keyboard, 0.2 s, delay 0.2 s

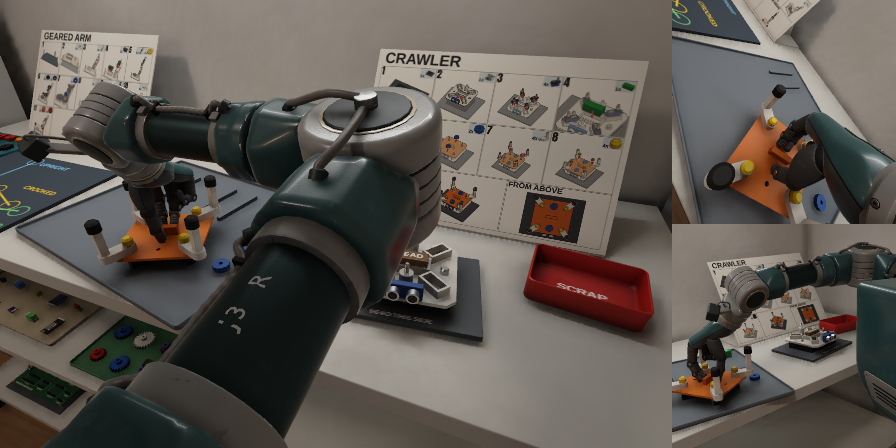R -275 331 532, 0 100 0, -10 0 100, 26, tips 15 25 124, 23 66 125, 6 67 125, -9 38 66, -21 39 58. Camera 377, -1 53 85, 100 1 0

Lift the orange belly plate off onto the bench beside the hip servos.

> r6 z4 thumb 0 3 0 ring 0 1 0
